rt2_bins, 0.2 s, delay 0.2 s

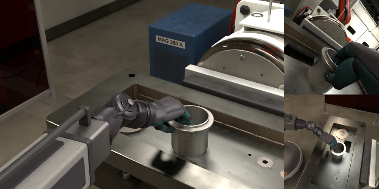R 760 89 79, 41 -10 -91, 88 -22 43, 7, tips 16 37 121, 22 64 122, 5 54 122, -12 57 119, -27 72 107. Camera 14 -394 704, 68 53 -51, 60 -80 -4

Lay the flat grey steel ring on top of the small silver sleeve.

0 128 128 128 128 128 128 130 127 124 128 128 133 128 128 134 128 128 135 128 128 133 127
